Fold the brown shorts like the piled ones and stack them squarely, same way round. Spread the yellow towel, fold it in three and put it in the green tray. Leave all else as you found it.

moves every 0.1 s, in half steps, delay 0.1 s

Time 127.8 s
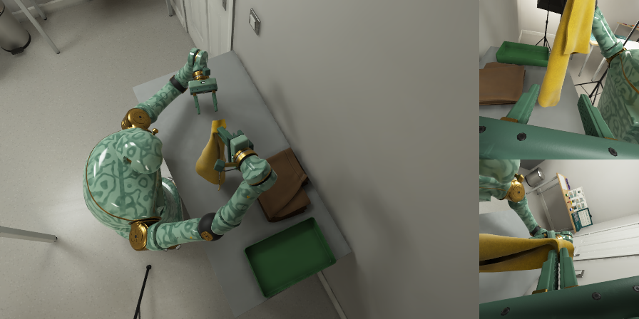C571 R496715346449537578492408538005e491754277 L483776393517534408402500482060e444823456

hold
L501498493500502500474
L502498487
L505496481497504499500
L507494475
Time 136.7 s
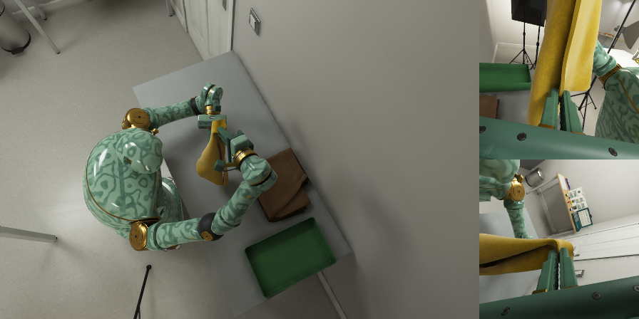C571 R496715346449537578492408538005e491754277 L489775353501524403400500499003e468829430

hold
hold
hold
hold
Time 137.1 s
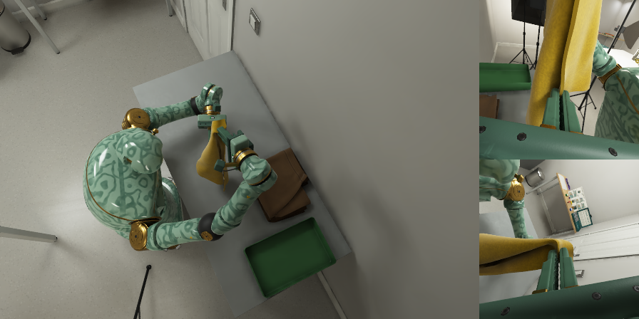C571 R496715346449537578492408538005e491754277 L489775353501524403400500499003e468828430

hold
hold
hold
hold
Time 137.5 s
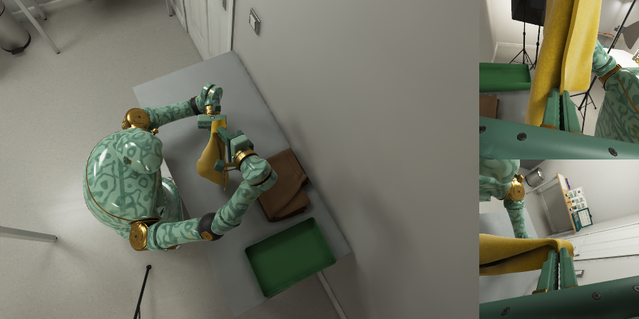C571 R496715346449537578492408538005e491754277 L489775353501524403400500499003e468828430

hold
R500500500500502500500 L498498504503498498500
R500500500500506500500 L496498509506494494500
R501500502500512500500 L494498517508490493500
R502498503500516500500 L492496523509488492500
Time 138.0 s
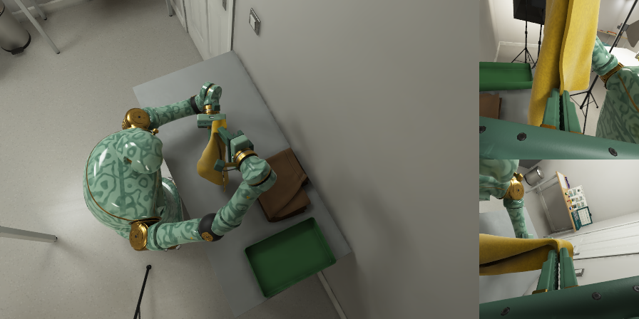C571 R496715346452537579493408539005e492755275 L488775354505527404400502496003e467827433

R502498503500520500500 L492494527513486490500
R503500505500522500500 L493492529515484487500
R506502506500522500500 L494490533515482487500e484468532
R507502505500522500500 L495490535515482487500e484468532
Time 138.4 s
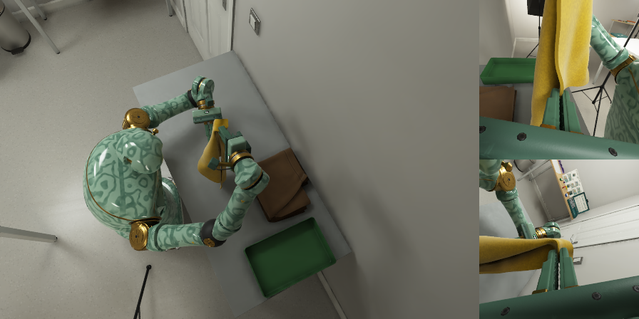C571 R497716348464537586499408540005e494758270 L487774361518535408402511485003e464820440

R506502506500524500500 L495488535515482487500e482464533
R508502507502524499500 L495486535515482487500e479462532
R507500508502522499500 L496484537515482487500e478462531
R508502507500524500500 L498484538516482488500
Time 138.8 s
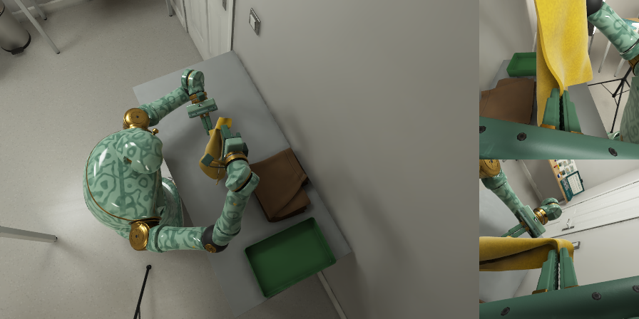C571 R499716349480537591506408539005e495759266 L486771369534542416406523473003e459813447

R508504507500524500500 L498484538517482490500
R508504507500524500500 L497484539520484491500
R509504508500526500500 L496480541521484493500
R510504510500526500500 L499478542520486495500
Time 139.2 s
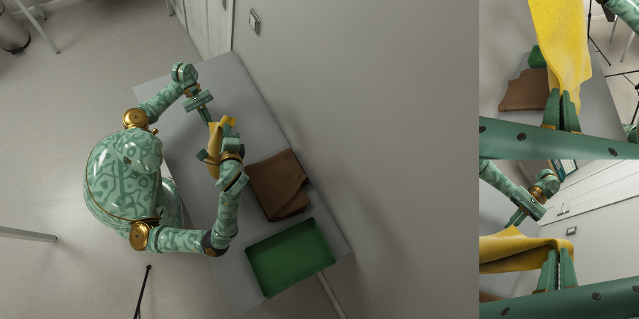C571 R501717351494537593512408537005e494759264 L486769376546549426412533467003e455805452

R513506511500524500500 L500476544520486495500
R514506513500524500500 L502474545522486494500
R515508514500526500500 L503470546523486496500e480450509
R515508514500526500500 L502468547523486496500e481452506
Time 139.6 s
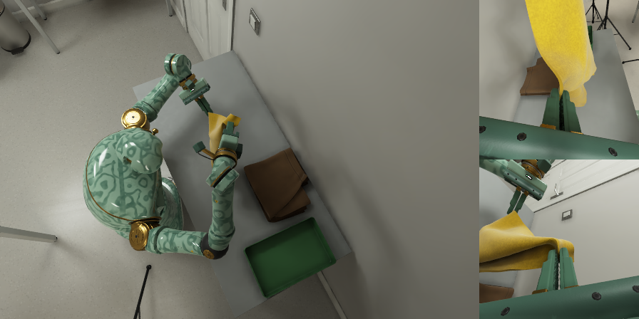C571 R504719354514537592520408534005e493758262 L487763387556559442418543464003e448791457

R517508513500526500500 L503470546522484494500
R518508515499526498500 L505470545522484494500
R518508515499526498500 L506470543520486495500
R517510513500524500500 L507472540522486494500
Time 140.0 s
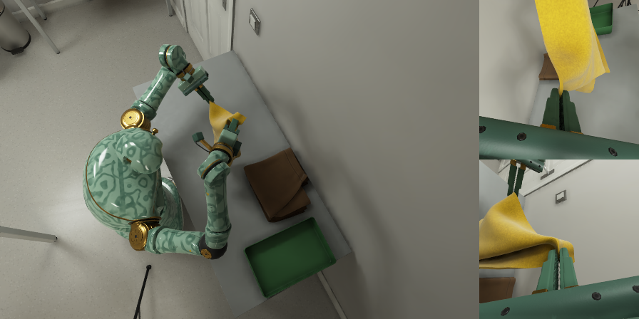C571 R509721358532538587526408530005e492756263 L488756397564565459423552463003e443781458

R514510513500524500500e496492514 L509474536521484493500
R514508513497522499500 L510474534521484493500e477462499
R515510514496520498500 L510474534520484491500e471466502
R514510513496520498500 L505472534519484489500e473470501
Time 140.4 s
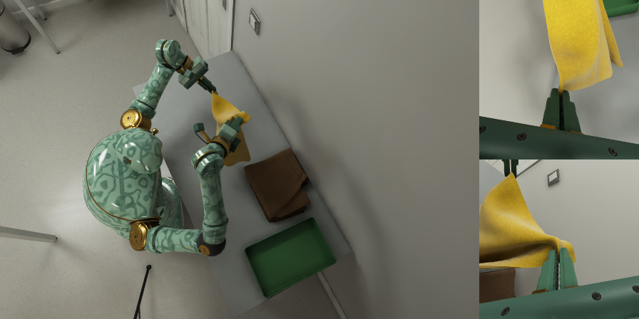C571 R513724361546539580531409526005e491753266 L491751405571567477430562464003e439773457

R517512513495520498500 L509476532519484489500e477474499
R517508513495520498500 L509474532521484488500e480474497
R514508513495520498500 L509474532521484488500e488478495
R514510513495520498500 L508474530519484489500e488480495
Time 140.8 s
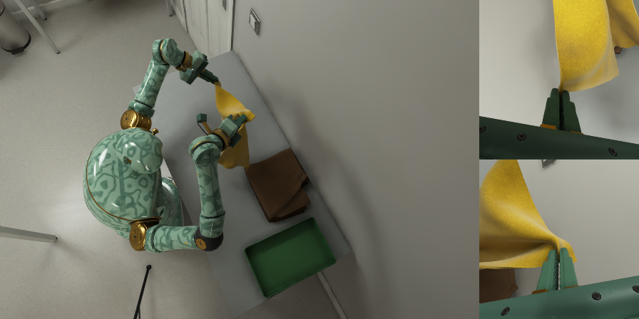C571 R516726363557541572533409525005e489751269 L492746411577564494438571465003e435769457

R517510513496520498500 L510476529520484491500e488480495
R518510515496520498500 L510476529520484491500
R517508513496520498500 L510474526521484488500
R515510514495520498500 L510476526521482488500
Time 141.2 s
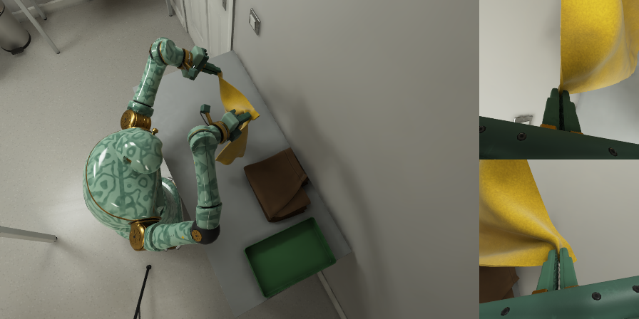C571 R521729367568542559536410523005e485746276 L495740419581557514449581471003e433764456

R517512513495520498500 L512476525519482489500
R517510513496520498500 L511476524519484489500
R514508513497518499500 L509480520517486490500
R510508510497514499500 L508482514516488491500
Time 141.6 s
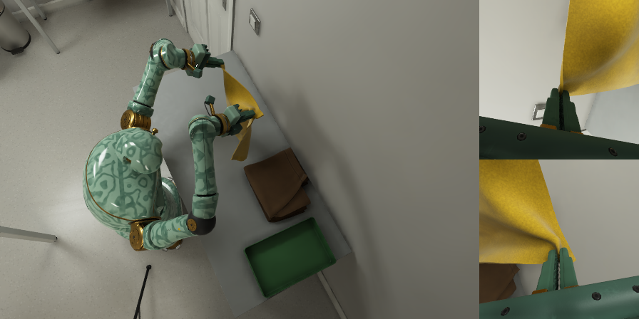C571 R525732370577544547538410521005e482744283 L498735424582547532459588477003e435763454

R508504507497512499500 L506486510512492493500
R505504504497508499500 L504490507507494496500
R502502503499504498500 L500494504503496498500
R500498500
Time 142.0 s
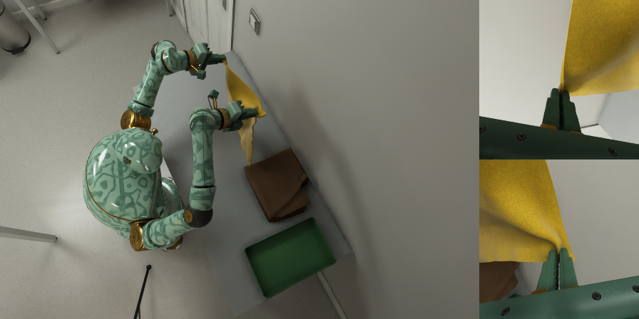C571 R526733372580544540540410520005e480743286 L499733427582541540464591481003e436762453

hold
hold
hold
hold
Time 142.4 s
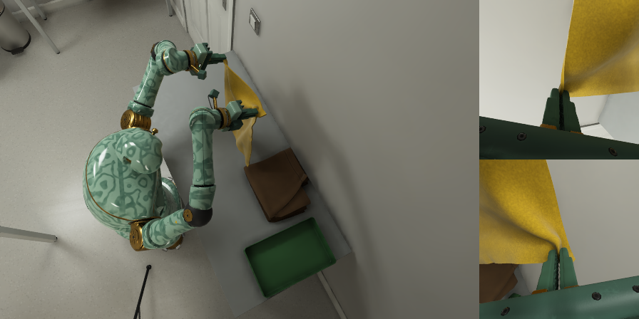C571 R527733372580544540539410519005e480743286 L499733427582541541464591482003e436762453

hold
hold
hold
hold
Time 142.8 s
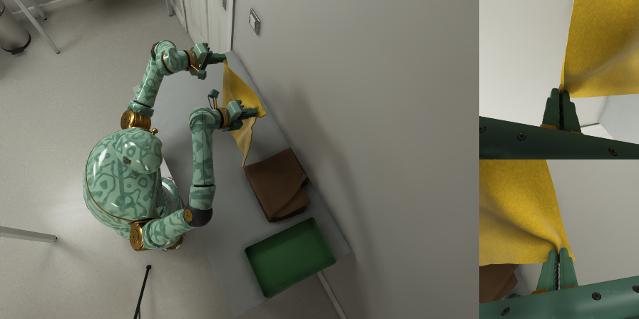C571 R527733372580544540539410519005e480743286 L499733427582541541464591482003e436762453

hold
hold
hold
hold
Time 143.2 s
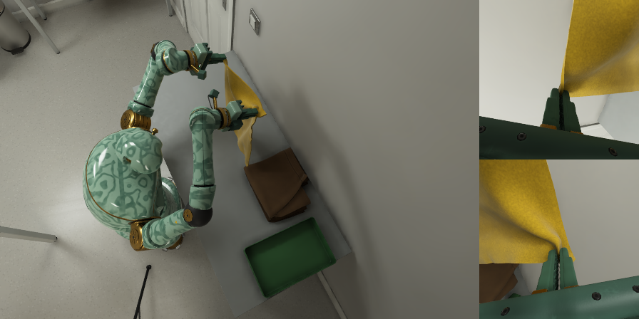C571 R527733372580544540539410519005e480743286 L499733427582541541464591482003e436762453

hold
hold
hold
hold
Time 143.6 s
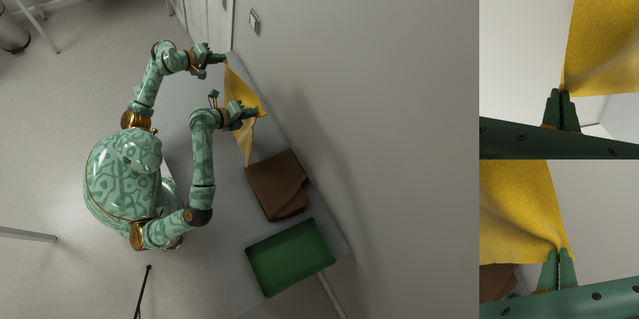C571 R527733372580544540539410519005e480743286 L499733427582541541464591482003e436762453

hold
hold
hold
hold
